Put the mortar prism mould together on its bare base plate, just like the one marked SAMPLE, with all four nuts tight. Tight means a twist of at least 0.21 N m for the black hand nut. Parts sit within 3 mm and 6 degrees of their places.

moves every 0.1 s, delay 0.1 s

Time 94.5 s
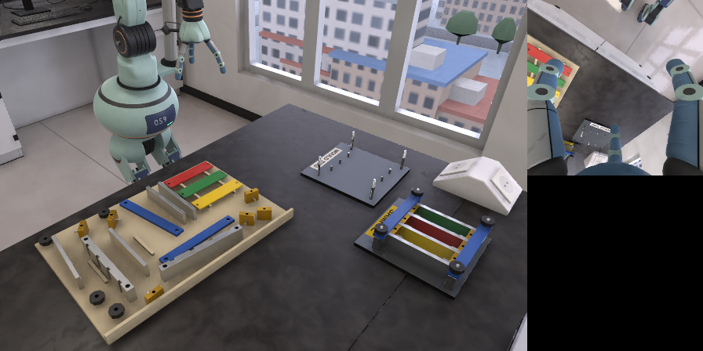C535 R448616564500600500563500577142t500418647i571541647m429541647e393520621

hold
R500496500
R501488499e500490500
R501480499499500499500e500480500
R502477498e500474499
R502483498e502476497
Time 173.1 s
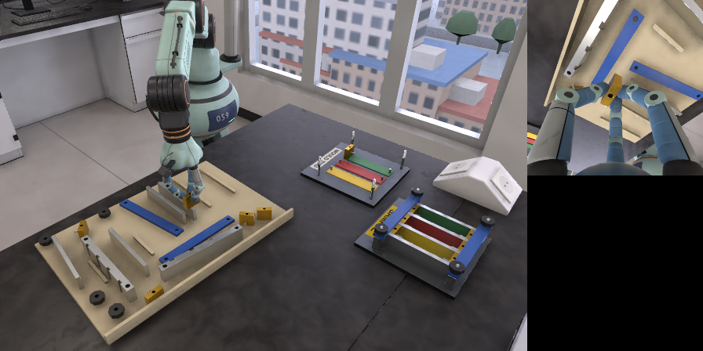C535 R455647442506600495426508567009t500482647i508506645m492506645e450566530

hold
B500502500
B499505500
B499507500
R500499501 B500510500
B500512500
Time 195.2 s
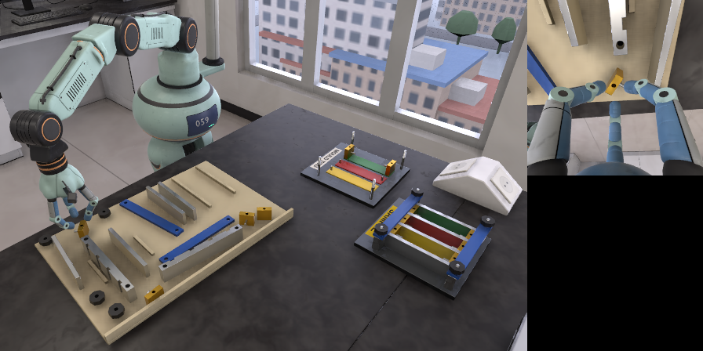C535 R385664440507600502401507487030t500477646i520511647m480511647e405577519

R500512500
R500512500500500500500
R500511500
R500508500
R500505500
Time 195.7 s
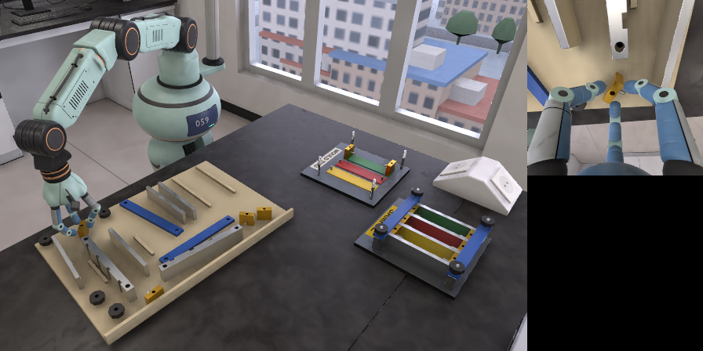C535 R385670440506600501401506486030t500477646i520511647m480511647e405579518

R500503500
R500502500
hold
Rt500504500i496498500m504498500
hold
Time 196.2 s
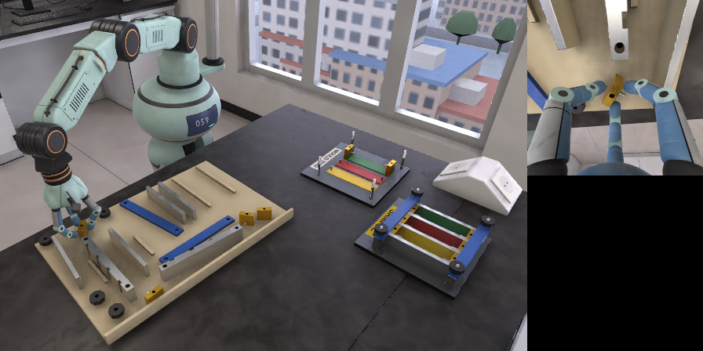C535 R385671440506600501401506486030t500477646i520511647m480511647e405580518

Rt500504500i496497500m504497500
Rt500504501i496497500m505497500
Rt500504501i496497500
Rt500499500i495497500m501500500
Rt500499499i495497499
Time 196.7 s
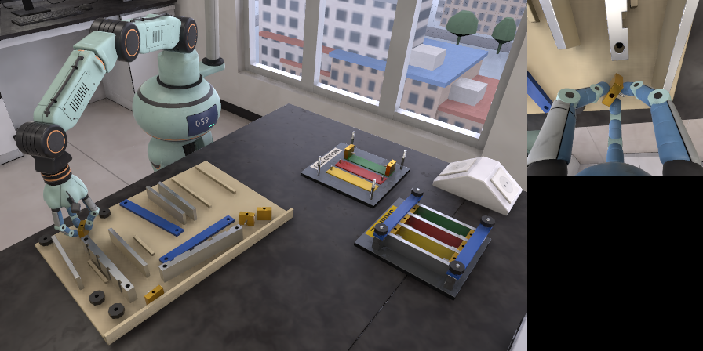C535 R385671440506600501401506486019t500482648i515509647m486509647e405580518

Ri494496499
Rt500506498i497498498m505496498
Rt500510497i495496496m509494496
Rt500512496i492494495m512493494
Ri493493495m509493495
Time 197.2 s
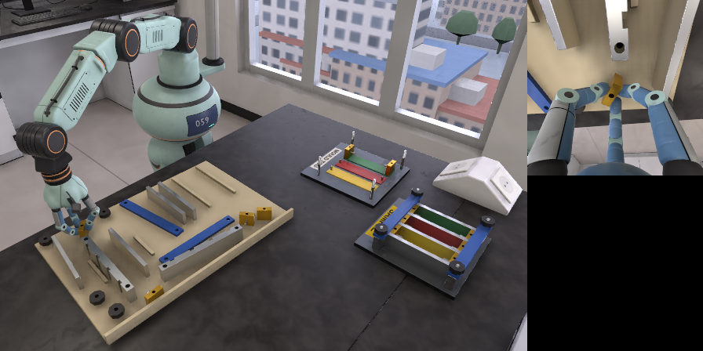C535 R385671440506600501401506486013t500482647i510507646m490508646e405580518

Ri494492495m505493496
R500498500i496492496m502493498
R500497500m501493498
R500495500
R500493500i498492497
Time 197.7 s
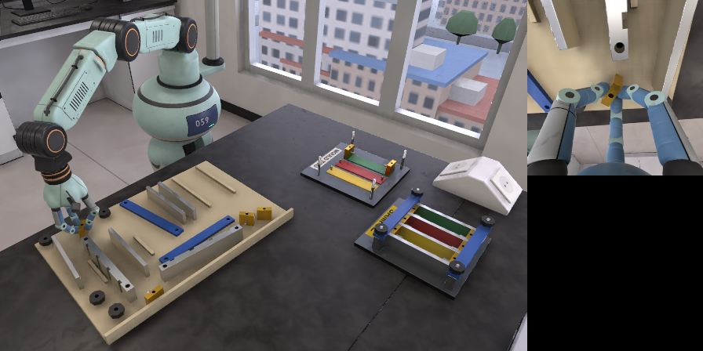C535 R385671440506600501401506486010t500482647i508507645m492507645e405580518

R500491500i494494496m506494496
R500490500
R500490500
R500491500
hold
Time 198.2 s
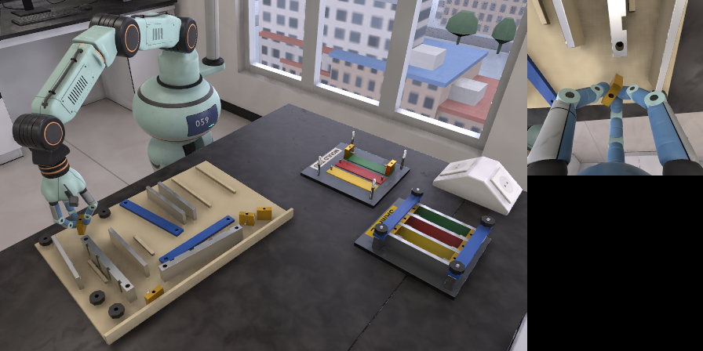C535 R385666440506600501401506486009t500482647i507507645m493507645e405578519

R500498500
hold
hold
R500491500
R500482500
R501472500500503500500
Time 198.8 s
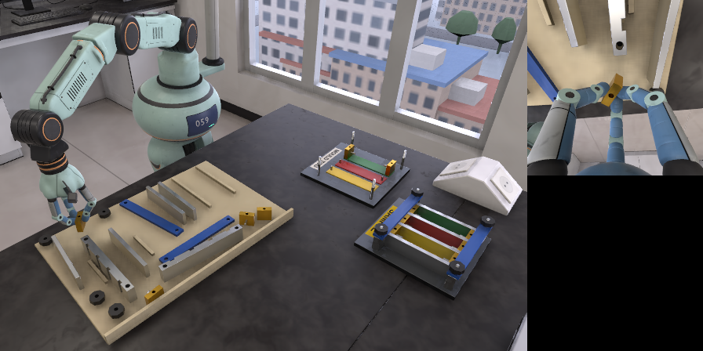C535 R385662440506600501401506486009t500482647i507507645m493507645e405576519

R503466499500508500500
R507466496500519499500
R512472494500529498500
R514482493500534498500
R513493494500533498500
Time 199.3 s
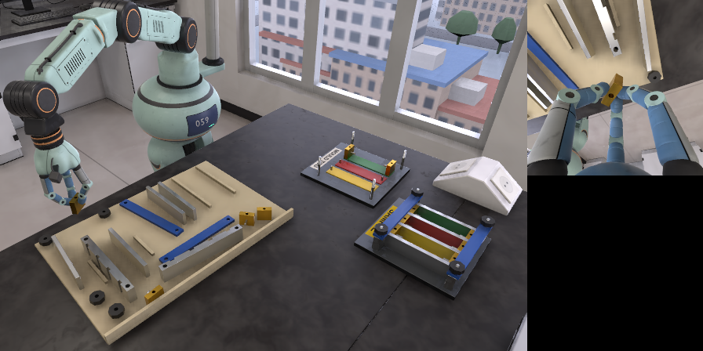C535 R389646438507600498402508520009t500482647i507507645m493507645e407569521

R512499494499530498500
R510500495499526498500
R508501497499520499500
R505502498499514499500
R503501498500507499500i495493496m504493496
